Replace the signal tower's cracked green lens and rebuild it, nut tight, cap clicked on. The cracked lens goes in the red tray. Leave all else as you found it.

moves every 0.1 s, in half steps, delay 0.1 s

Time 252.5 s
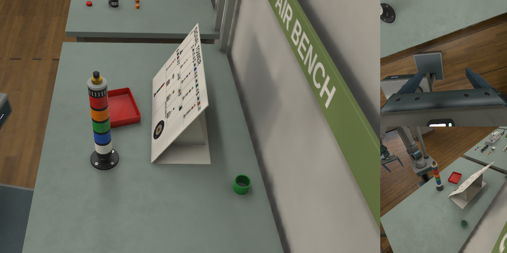C546 R383682389500600500488500401110e326605452

hold
B505500505
B517500516
B532501532
B545502545
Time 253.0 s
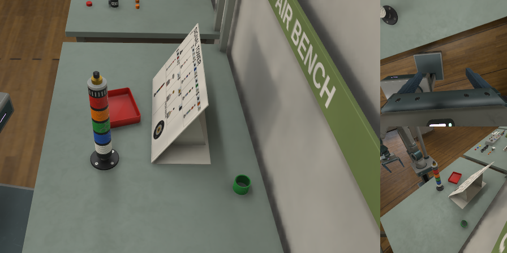C546 R389682390500600500490500400110e328605452

R505500502 B554503553
B556503553
B552502549
B542502539
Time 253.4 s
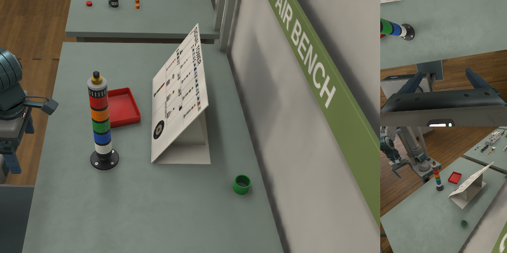C546 R423682402500600500506500400110e351605453

B528501527
R495500498 B512500511
hold
hold
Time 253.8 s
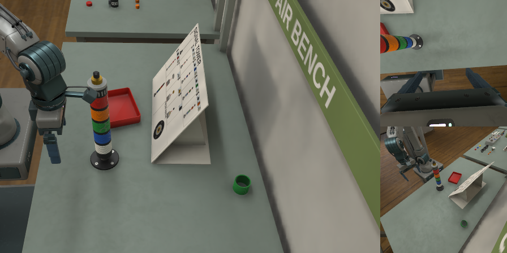C546 R436682408499600500512500401110e365605456

hold
hold
hold
hold
R500494500e500494500
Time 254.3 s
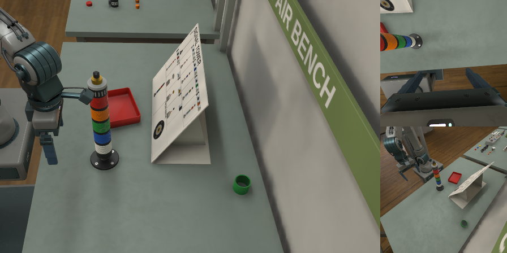C546 R435682408500600500512500401110e364605455

R500482500e500482500
R500470500e500470500
R500460500e500462500
R500452500e497458499
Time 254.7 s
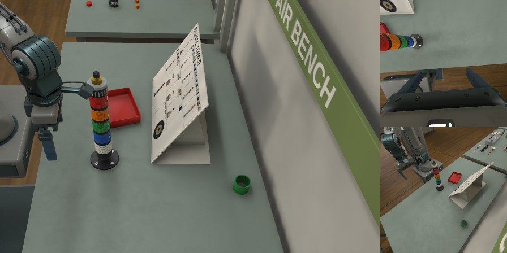C546 R435678408500600500512500401110e364602455

R500448500e497458499
R500454500e497458499
R500458500e500458500
R500458500e500458500
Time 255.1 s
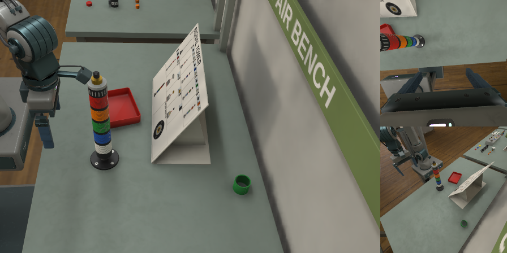C546 R435667408500600500512500401110e364593455

R499458498e500458500
R499458498e500458500
R500460500e501458502
R500460500e501458502
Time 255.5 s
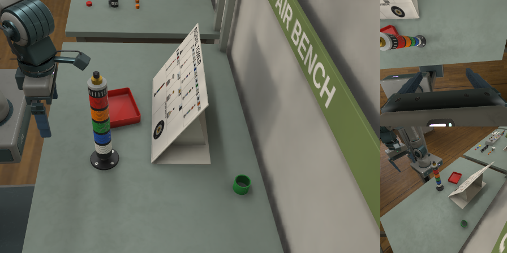C546 R435658407500600500512500401110e364584455

R500460500e500458500
R500456500e500458500
R500458500e500458500
R500458500e500458500
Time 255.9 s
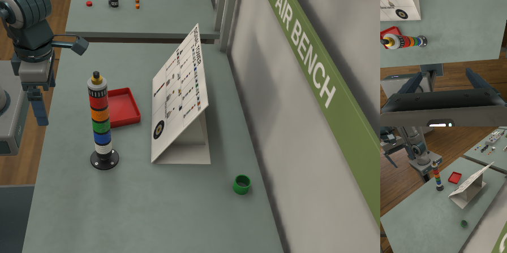C546 R435649407500600500512500401110e364575455

R501460502e500458500
R500460500e500458500
R500466500e503458501
R500476500e505464502
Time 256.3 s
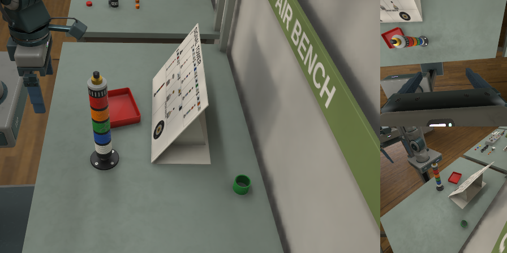C546 R435641408500600500512500401110e364566455

Re503480501
hold
hold
hold
hold
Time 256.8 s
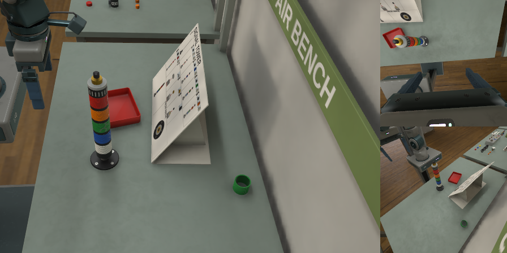C546 R435639408500600500512500401110e364562455

R500498500
hold
R503500503500502500500
R507502510
R512502517497504499500
R513502520497506499500e504500509
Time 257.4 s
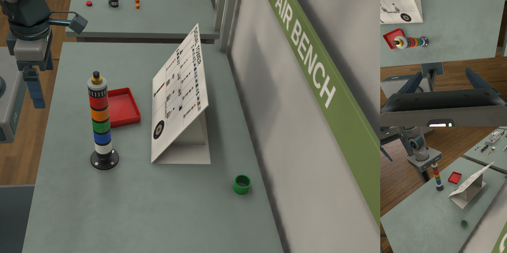C546 R436639408500600500511500401110e364562456

R518504525499508498500e508500514
R520508530499510498500e509500511
R523510538497510499500e507498510
R522512540498510501500e509498511
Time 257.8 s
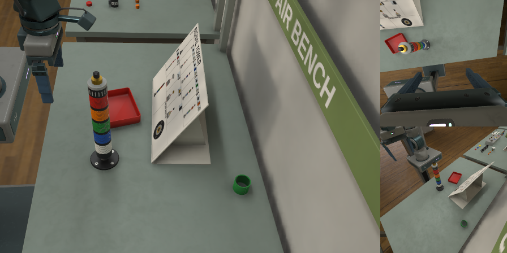C546 R440640414501600499506499400110e365562457

R524514544500512500500e512500512
R525516546499512498500e509500511
R524520549499514498500e509500511
R523522551500514500500e511500510
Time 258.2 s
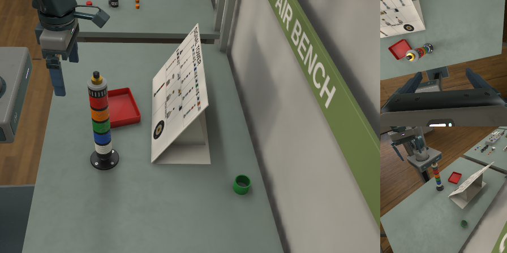C546 R445643423501600497497497400110e367561460

R521522552500514500500e513500510
R519522553500514500500
R516524552502514499500
R515524553502512499500
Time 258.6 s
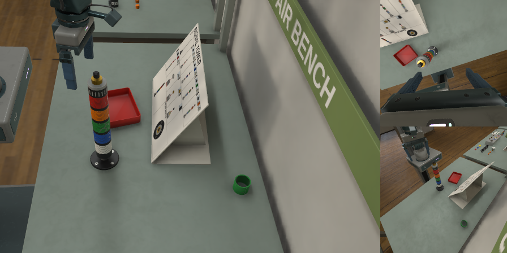C546 R449648434500600497486497401110e370561462

R513522549503512501500
R510520546503512501500
R507518541502510499500
R506516537502510499500
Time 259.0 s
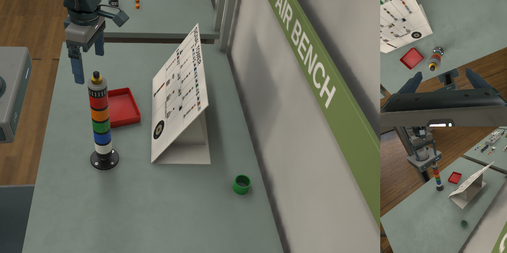C546 R452653444500600498477498403110e373561463

R502514534503508501500
R503512527503506501500
R502510519502506499500
R499506513502504499500
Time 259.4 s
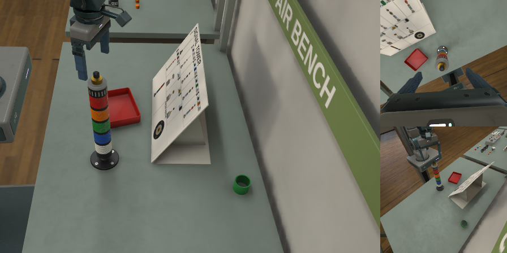C546 R453656451500600499471499404110e374562463

R500502509
hold
hold
hold
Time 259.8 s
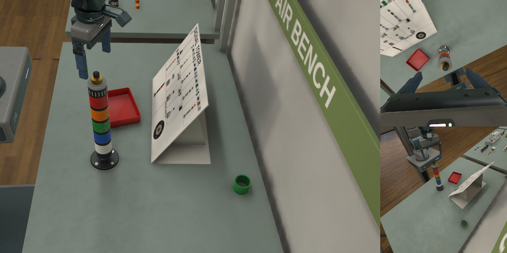C546 R453657453500600500469500405110e374562463

R501510497500500500460
R500522496500500500460
R500530496500500500460
R499532494
R500528496
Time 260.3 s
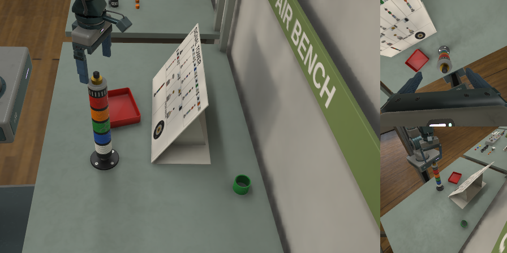C546 R453661453500600500469500405110e376562463

R501522497
R500512500500500500460
R500504500500500500460
hold
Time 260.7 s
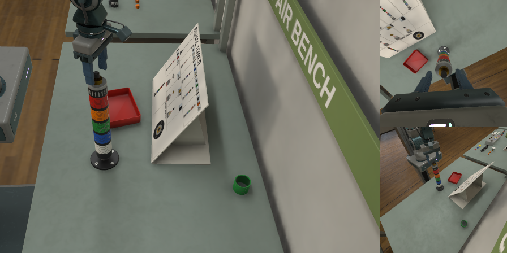C546 R453665452500600500469500405058e379562463

R500500500500500500470
hold
hold
hold
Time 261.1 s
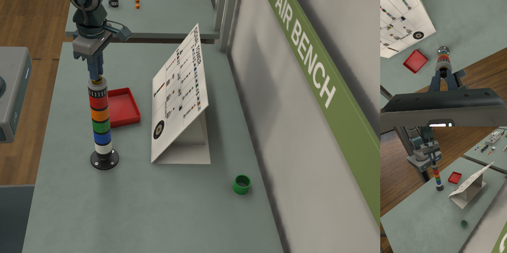C546 R453665452500600500469500405015e379562463

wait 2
R500484500
R500472500500502500500
R502466495500504500500
R507480486500508500500
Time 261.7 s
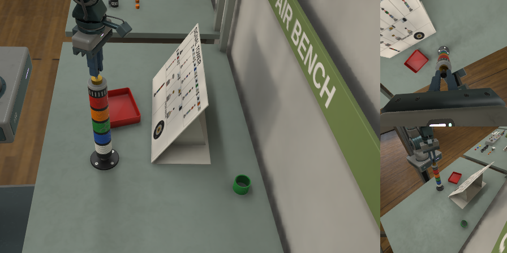C546 R453662452500600500469500405015e377562463

R516502471500516500500
R523526457500526500500
R528546446500532500500
R530560440500532500500
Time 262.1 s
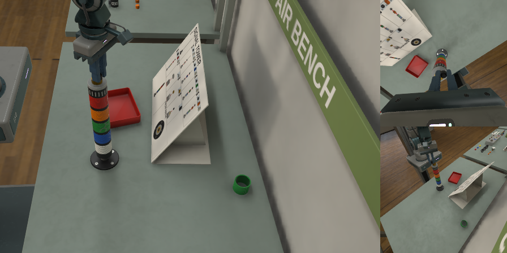C546 R457664445500600500455500411015e380563462

R527572438500534500500
R526578436499534498500
R524582437499534498500
R523584439499532498500
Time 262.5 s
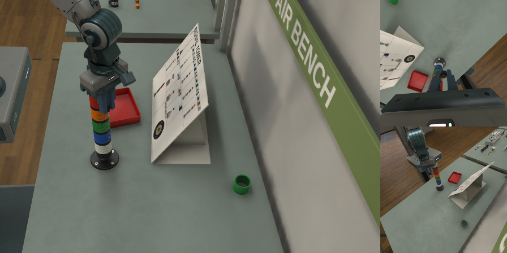C546 R463679432500600501435500424015e396567459

R523588444499530498500
R523592448500530500500
R524592450500530500500
R522592451499528498500
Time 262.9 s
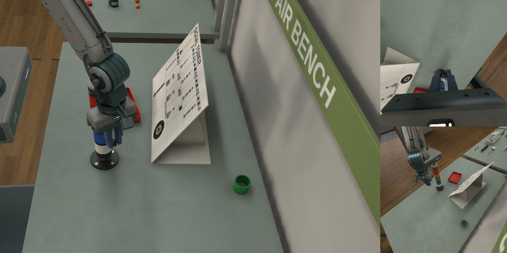C546 R468698420499600501419500441015e413576452

R521592453499526498500
R520594456499528498500
R520594456500528500500
R517594460500524500500
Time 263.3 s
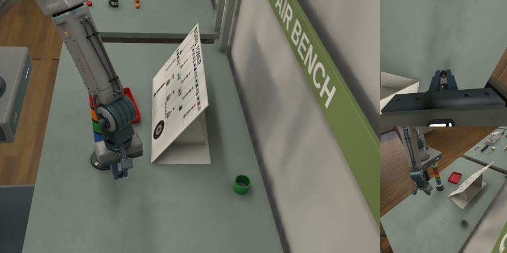C546 R472718410500600501409500459015e428589444

R514592463499522498500
R512588468499520498500
R508578474499516498500
R506566484500510500500
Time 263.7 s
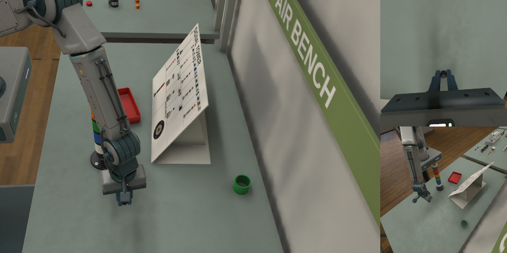C546 R475738403500600501403500474015e438604436

R503548492
R502532499
R500524500
R500520500
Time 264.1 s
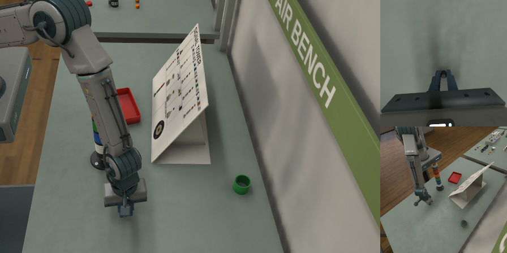C546 R476747401500600501403500477015e443613433

R500512500
R500504500500502500517
R500500500
hold
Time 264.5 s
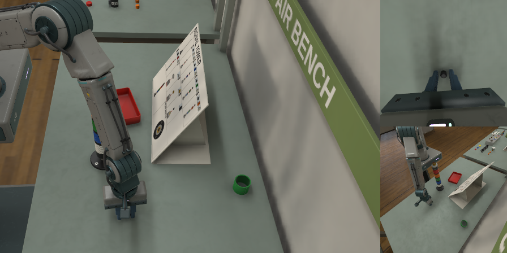C546 R476750401500600501403500478032e443615432

hold
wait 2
R500484500
R498466501
R497444503
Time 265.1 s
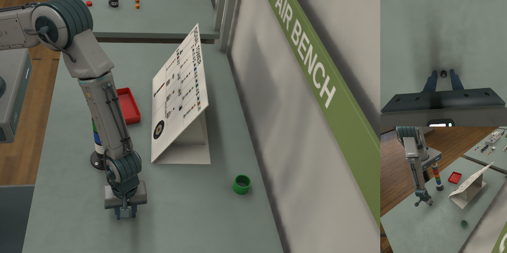C546 R476748401500600501403500478032e443615432

R495428509500502500504
R491412519500506500500
R485404526500510500500
R482402534500514500500
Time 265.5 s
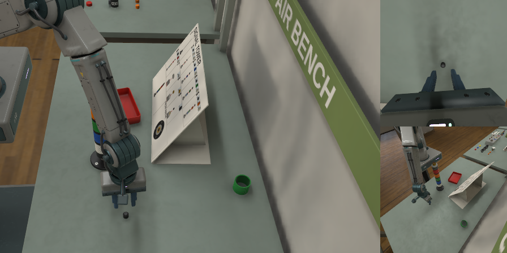C546 R475734403500600501402500480036e438603437

R479404536500518500500
R480404538501520502500
R480404539501524502505
R479404542499528503500
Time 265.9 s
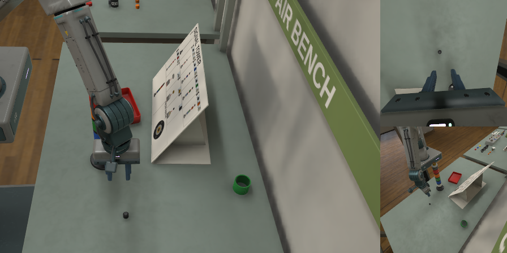C546 R471713410501600500400501492036e428588448

R477402543500534500500
R480402544500540500500
R483402545501546502500
R484402547501554502500
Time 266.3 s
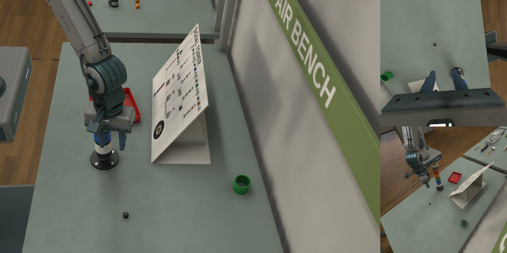C546 R466692420501600500401501516041e414575460

R478404549501562502503
R473410553500570500500
R472418561500578500500
R472428569501582502500
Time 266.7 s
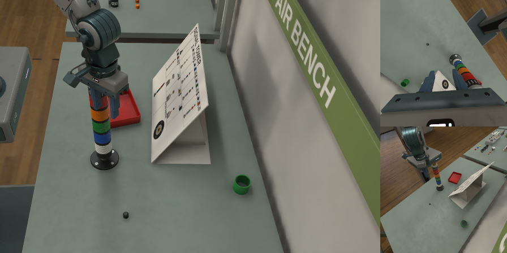C546 R462672430501600500418501557044e397567467

R471440572501584502500
R473460571501578502500
R477480565500568500500
R484502549500548500500
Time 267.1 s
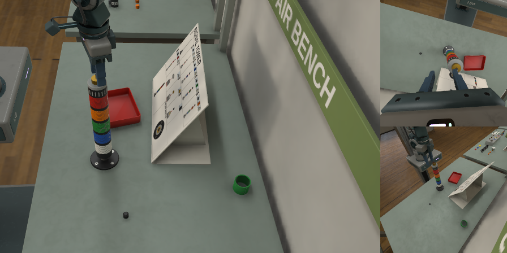C546 R456659445501600500464500593044e379562466

R491520530501528502500
R496534515501514502500
R498540505
R499538498
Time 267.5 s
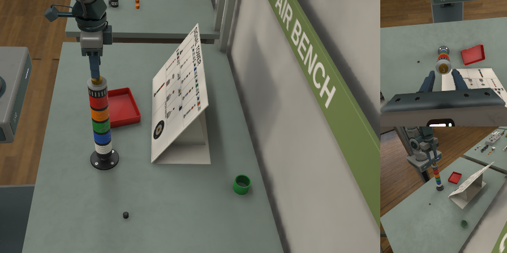C546 R454662452500600500488500599044e377562466

R501532497
R502518499
R500506500500500500460
R500500500500500500460
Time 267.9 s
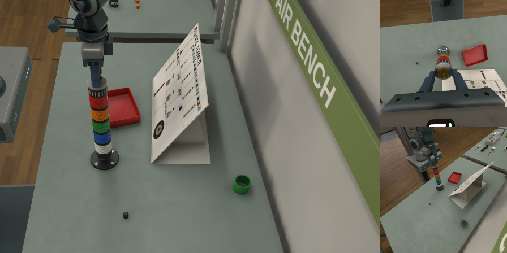C546 R454669452500600500488500599044e381563468

R500500500500500500460
R501500502500500500490
R501500502500500500490
R500500500500500500490
R501500502
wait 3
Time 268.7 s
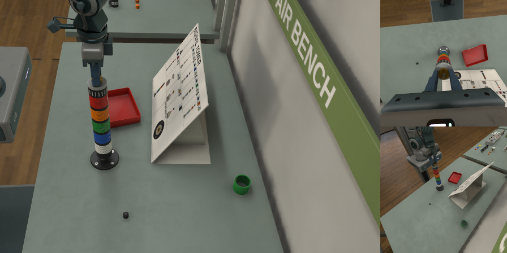C546 R454669452500600500489500599027e381563468

hold
R501500502500458500500
R501500502500414500500
R499500503502392499500
R498500501502386499500
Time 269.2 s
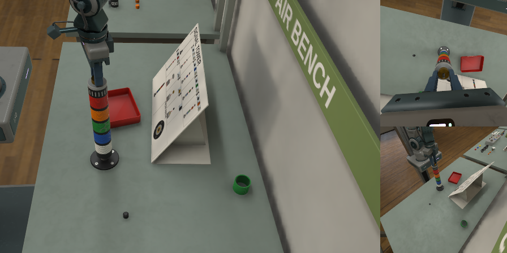C546 R454669452500600499452500588027e381563468

R497500499500384500500
R499502498500386500500
R499502498500388500500
R499502498500386500500
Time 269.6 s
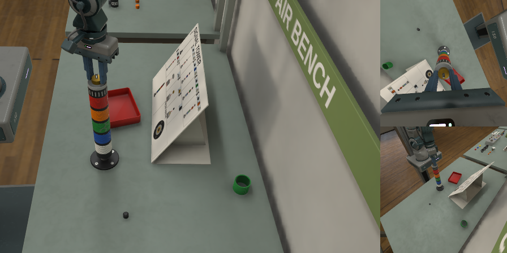C546 R454669453501600500403501523027e381563467

R499502498500386500500
R501502497500386500500
R501502497500386500500
R502502499500386500500
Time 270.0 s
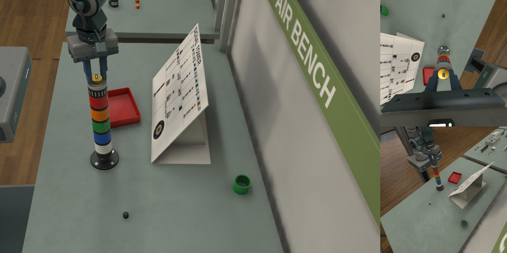C546 R453669453500600501418500443027e381563466

R502502499500388500500
R502500499500388500500
R502500499500386500500
R502500499500386500500
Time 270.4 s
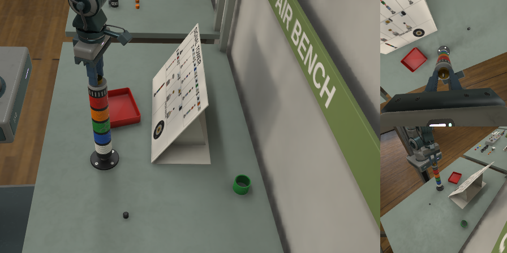C546 R453669452500600501486500401027e381563466

R503500501500386500500
R503502501500386500500
R503502501500386500500
R501500502500386500500
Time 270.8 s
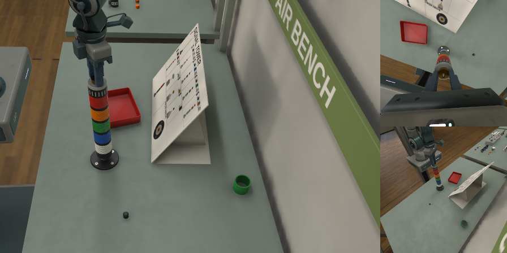C546 R453669452499600500564500423027e381563465

R501500502500386500500
R501500502500386500500
R499500503502386499500
R499500503502386499500
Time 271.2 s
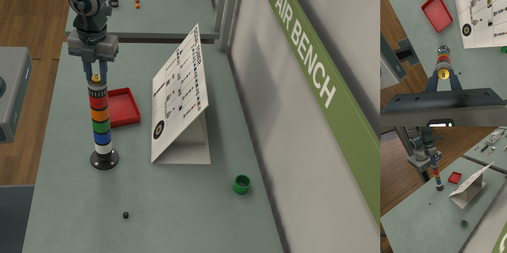C546 R453669451500600500600500496027e381563465

R499500503500386500500
R499500503500386500500
R499500503500390500500
R499500503500402500500
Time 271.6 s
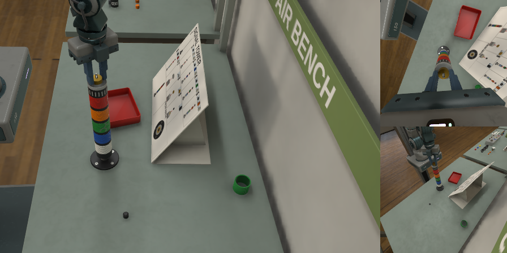C546 R454669452500600499570500572027e380563464

R498500501500440500500
R498500501500478500500
hold
hold
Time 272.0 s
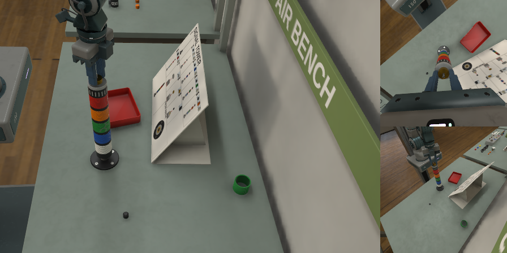C546 R454669452500600499539500592027e380563464

R498500501500520500515
R496500502500546500511
R498500501500578500500
R500502500500600500500
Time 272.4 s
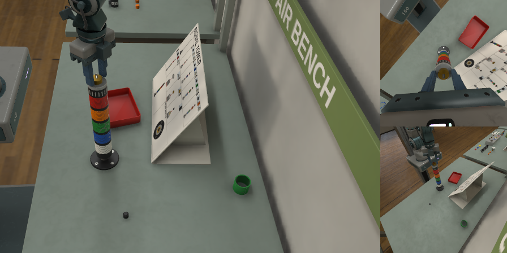C546 R453669452500600499559500581038e380562464

R500502500500612500500
R500500500500614500500
R500500500500614500500
R500500500500612500500
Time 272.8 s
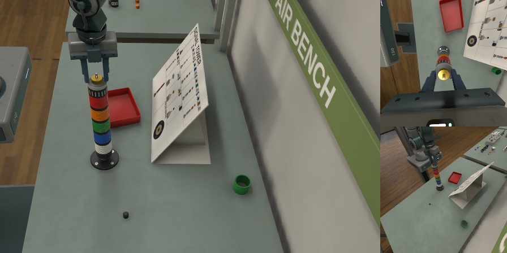C546 R453669452500600499599500513038e380563464

R500500500500612500500
R500500500500614500500
R500500500500614500500
R500500500500614500500
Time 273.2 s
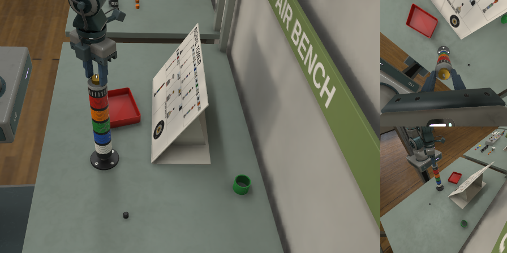C546 R453669452500600500576500436038e380563465

R500498500500614500500
R500500500502614499500
R502500499502614499500
R500500500500614500500
